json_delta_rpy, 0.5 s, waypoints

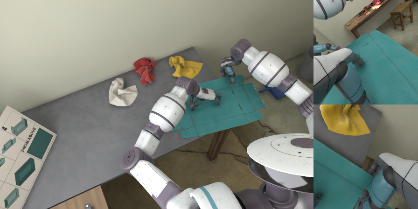R 795 -270 773, -52 1 -85, 85 -2 -52, 24, tips 24 27 133, 25 89 135, 8 54 92. L 693 -82 756, 1 -1 -100, 3 100 -1, 119, tips 21 20 148, 30 -135 150, 7 -138 149. Base. Camera 47 354 2007, 51 -12 -85, -29 -96 -4

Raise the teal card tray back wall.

{"right": {"position": {"x": -1.4, "y": 2.2, "z": 3.7}, "rotation": {"roll": -0.2, "pitch": -1.0, "yaw": 0.0}, "grip": 0.17, "thumb": {"thumb_x": 0.2, "thumb_y": 0.3, "thumb_z": 0.6}, "index": {"index_x": 0.6, "index_y": -5.7, "index_z": -2.2}, "middle": {"middle_x": 0.0, "middle_y": -0.1, "middle_z": 0.0}}, "left": {"position": {"x": -0.7, "y": 2.5, "z": -16.1}, "rotation": {"roll": 1.1, "pitch": 0.6, "yaw": 0.1}, "thumb": {"thumb_x": 0.1, "thumb_y": -1.8, "thumb_z": 0.3}, "index": {"index_x": -0.1, "index_y": 0.5, "index_z": -0.2}, "middle": {"middle_x": -1.0, "middle_y": 2.1, "middle_z": 1.3}}, "base": {"forward": 0.0, "left": -0.1, "turn_left": 0.0}}
